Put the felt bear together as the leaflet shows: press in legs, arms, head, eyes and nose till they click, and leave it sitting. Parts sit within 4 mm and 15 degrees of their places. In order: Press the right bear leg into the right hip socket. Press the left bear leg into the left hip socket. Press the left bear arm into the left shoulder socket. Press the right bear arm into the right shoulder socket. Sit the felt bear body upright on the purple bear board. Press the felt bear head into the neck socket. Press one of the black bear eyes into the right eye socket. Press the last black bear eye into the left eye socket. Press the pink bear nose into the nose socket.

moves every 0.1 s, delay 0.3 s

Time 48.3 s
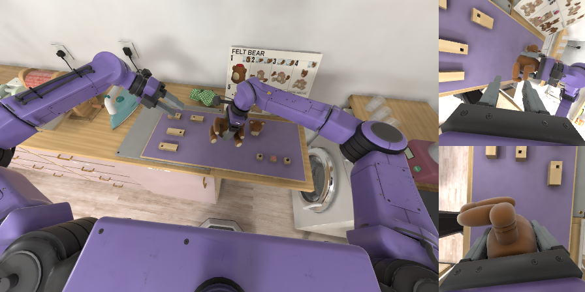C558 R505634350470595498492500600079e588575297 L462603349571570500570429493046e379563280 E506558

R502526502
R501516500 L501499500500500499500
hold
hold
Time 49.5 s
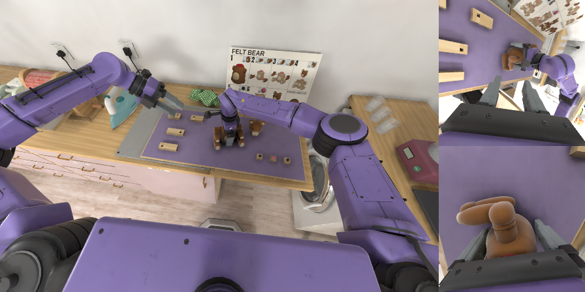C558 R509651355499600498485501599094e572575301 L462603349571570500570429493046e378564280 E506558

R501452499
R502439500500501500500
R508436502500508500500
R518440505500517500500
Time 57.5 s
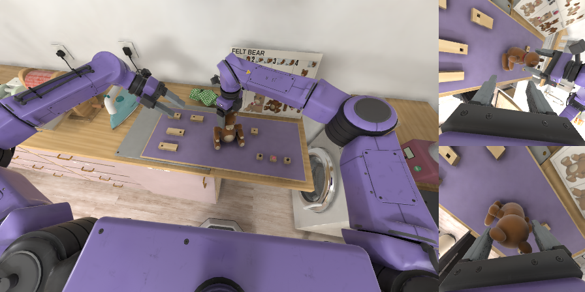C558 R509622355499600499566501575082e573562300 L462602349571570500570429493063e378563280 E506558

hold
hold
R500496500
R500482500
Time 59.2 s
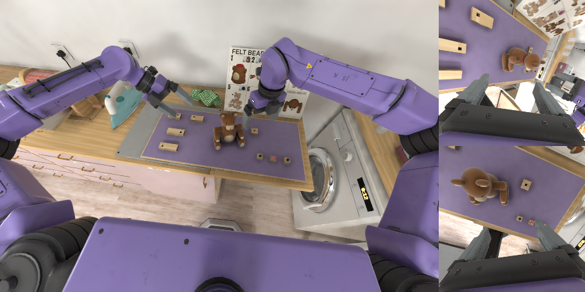C558 R537606335498600501595502532094e604556287 L469602350563577499577437496094e382561284 E506558

R505567496 L563493511493493531500
R501559498500501500500 L561495510493493530500
R499547499 L556502506494494527500
R500535499 L547511502496495522500
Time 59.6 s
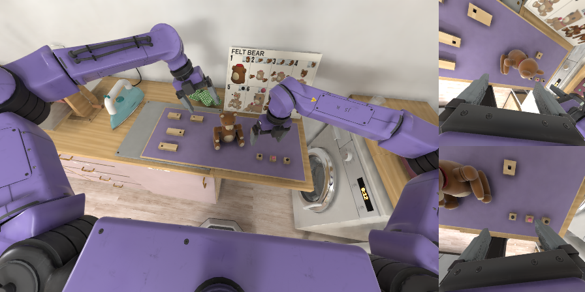C558 R545627330498600500599502516094e613566280 L489600353534594494594466507094e404546299 E506558

R499521499 L530520498498497513500
R499509499 L514523497e523513504
L503517498500500501500e504510503
L499509499500500500500
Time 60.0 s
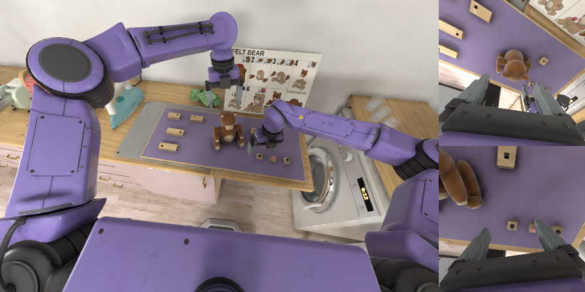C558 R545643329498600500599502515094e613573281 L507601355505599489599497515094e439540306 E506558

hold
hold
hold
R500500500500500500460 L501509499
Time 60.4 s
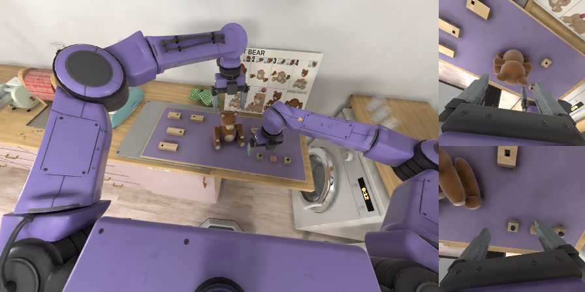C558 R546643329498600500599502515094e614574281 L510606355502599488599500516094e446543307 E506558

R499502500500500499460 L501518498
R500511500500500499460 L501523497
R502520500500500499460 L502520497500500499500
R503519499500500500470 L501513498
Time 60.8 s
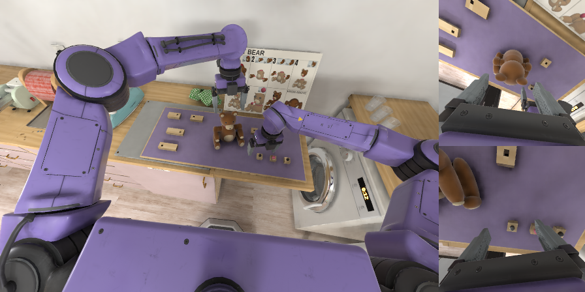C558 R545643329498600500599502515081e613574281 L510607355502599489599500516094e445543308 E506558

hold
hold
hold
R500500500
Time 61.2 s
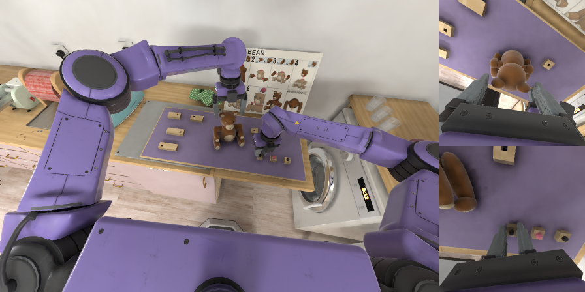C558 R546649329498600500599502516024e613576281 L510614354503599488599499516094e445545308 E506558

hold
hold
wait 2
R499500500500500500476 L500500499500500500460
L500500500500500500460
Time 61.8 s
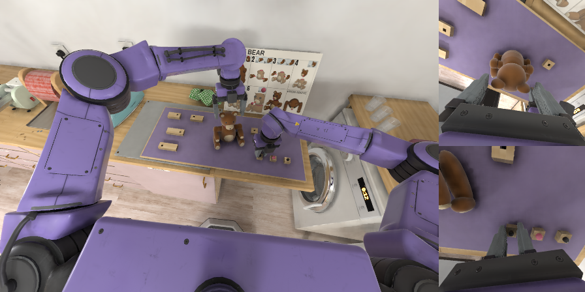C558 R546649329498600500599502515024e613576281 L510614354503599488599499516094e445545309 E506558

L500500500500500500460
L500500500500500500490
R499490500501500499500 L500500500500500500490
R497473501503501499500 L500500500500500500490
R485457500512504499500e501485500
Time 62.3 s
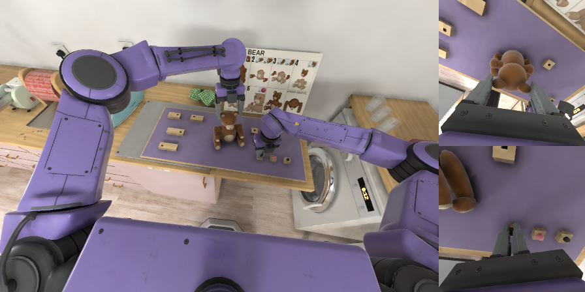C558 R546649329498600500599502515011e613576281 L510614354503599488599499516076e445545309 E506558

R467450497525509498500e496482504
R451451494538513496500e481482516
R440454494546516495500
R437457500550518496500 L500500500
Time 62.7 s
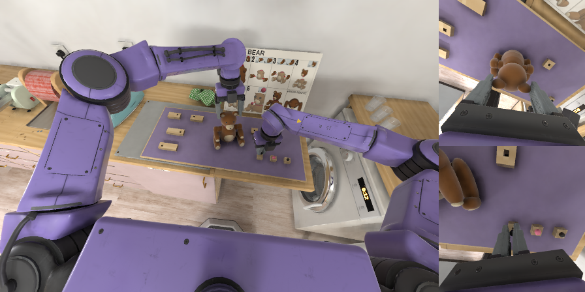C558 R545644329499600502599501515011e613573281 L510614354503599488599499516076e445545309 E506558

R436457509552518496500
R441458521552518497500
R446461532549517497500
R460472537540514497500
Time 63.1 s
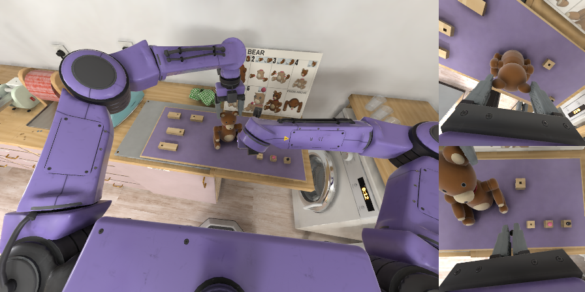C558 R530628328507590542600493498011e603565289 L510613354503599489599499516076e445545309 E506558

R477486537527509498500
R492497529514504499500
R501501518
R503502508
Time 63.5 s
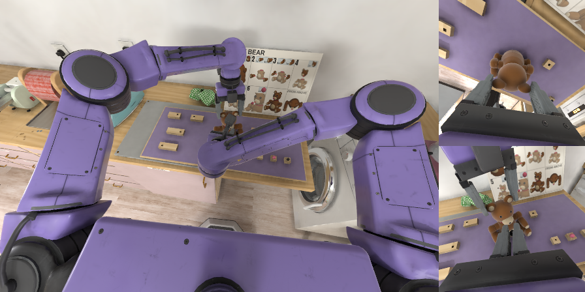C558 R510613337525548584596498472011e570551298 L511613354503599488599499516076e445545309 E506558

hold
hold
hold
R500502502
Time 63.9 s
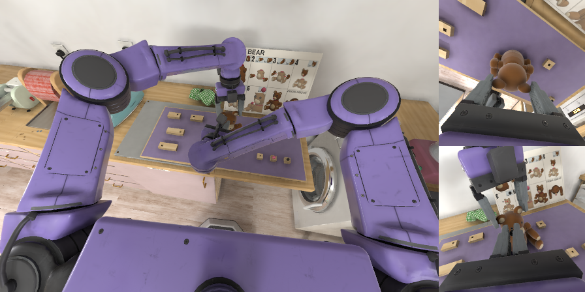C558 R507612344529537588595501469011e563552299 L510613354503599488599499516076e445545309 E506558

R500503503
R500504503
R500503503
R501502502
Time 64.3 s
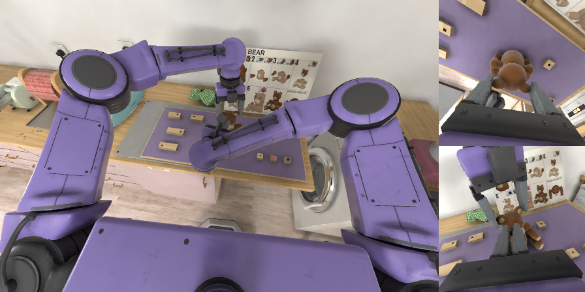C558 R507612344529537588595501469011e564552299 L510613354503599488599499516076e445545309 E506558

hold
hold
hold
R500500500
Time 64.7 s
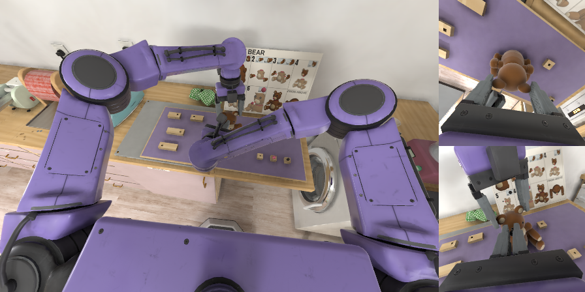C558 R507613345529537588595501469011e564553299 L510613354503599488599499516076e445545309 E506558

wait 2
R500500501
R500500502
R501501504
R502502505
R502502505
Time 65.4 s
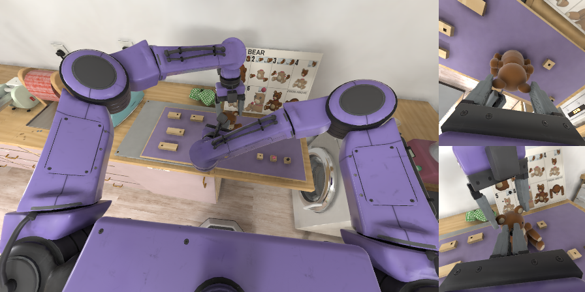C558 R507613346529537588595501469011e564553299 L510613354503599488599499516076e445545309 E506558

R502502505
R501502505
R501502505
R501502505
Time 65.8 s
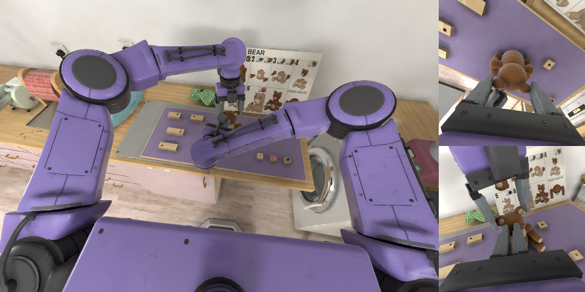C558 R508614347529537588595501469011e564554299 L510613354503599488599499516076e445545309 E506558

R501502505
hold
R500501503
R499501501
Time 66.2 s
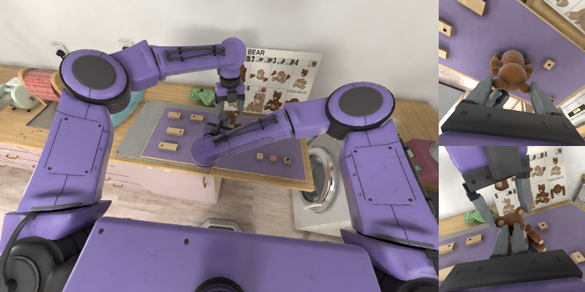C558 R508614349529537588595501469011e565554300 L510613354503599488599499516076e445545309 E506558

R499500499
hold
R499500499
R499500499500500500500
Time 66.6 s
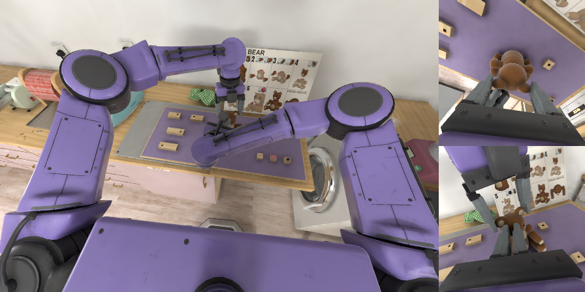C558 R508614349529537588595500468011e565555300 L510613354503599489599499516076e445545309 E506558

hold
hold
R498500499500500500514
R499500499500500500512
hold
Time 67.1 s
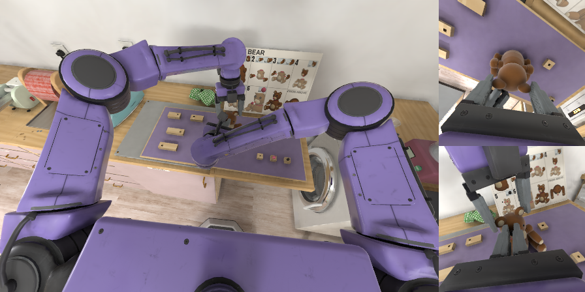C558 R508614348529537588595500468011e564554300 L510613354503599489599499516076e445545309 E506558

R499496489
R496490474499499500500
R507492460491497501500
R530501454481493502500
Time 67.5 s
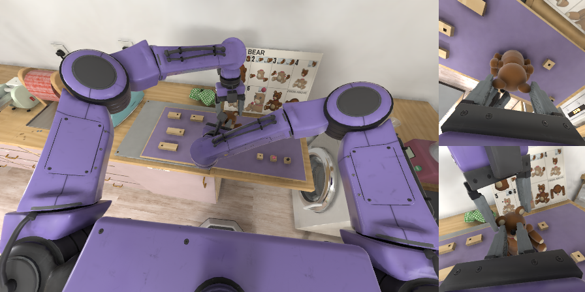C558 R508614348529537588595500468023e564554300 L510613354503599488599499516076e445545309 E506558

R553512456472490503500
R567519460467488503500
R573522468464488503500
R574523476463487503500
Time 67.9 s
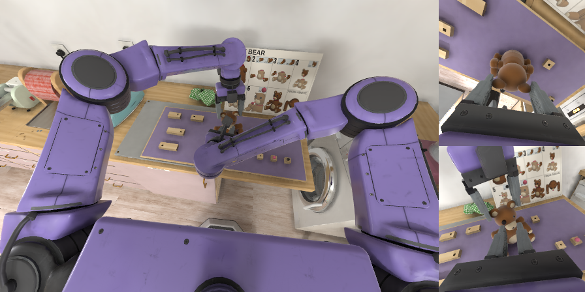C558 R513613336525548584596498473023e570551298 L511613354504599489599498516076e446545309 E506558

R575524485463487504500
R576524493463487504500
R577524497464488504500
R576522499464488504500
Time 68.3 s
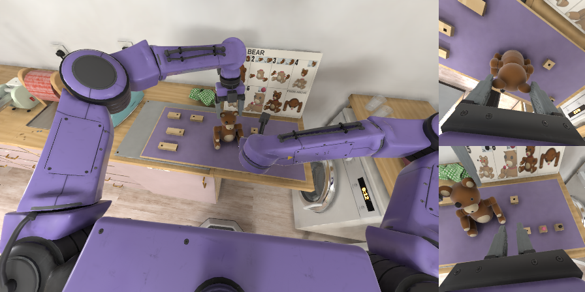C558 R535620326512578561599493489023e605559286 L510613354503599488599499516076e445545309 E506558

R569525499467488504500
R561529500471489503500
R544533501479492502500
R526535500487496501500
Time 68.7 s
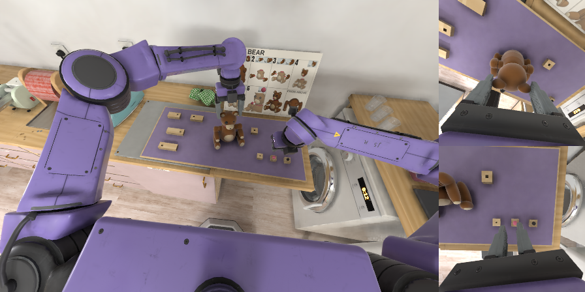C558 R561629325502597524600496506023e625566264 L510613354503599488599499516076e445545309 E506558

R510529500
hold
R500507500
hold
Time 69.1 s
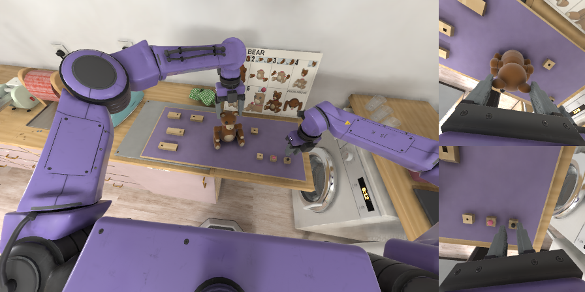C558 R574638325498600502599501515023e628568260 L510613354503599488599499516076e445545309 E506558

hold
hold
R500511499500499500504
R499521498
R499521498
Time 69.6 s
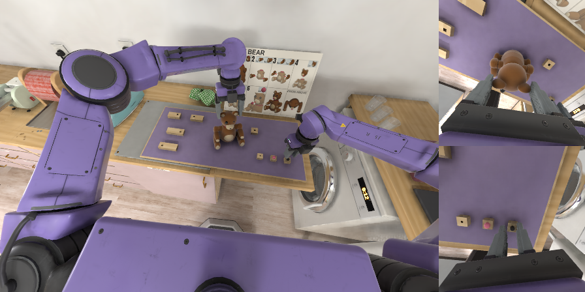C558 R575643325498600500599502515023e628569261 L510613354503599488599499516076e445545309 E506558

R500513499
R500504500501500500504
hold
R500500499500500500497
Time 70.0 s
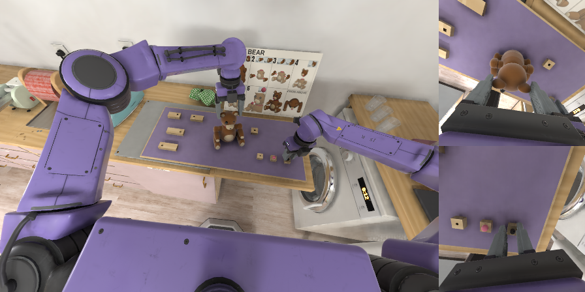C558 R575648324499600500599501516023e627571262 L510613354503599488599499516076e445545309 E506558

hold
hold
hold
hold
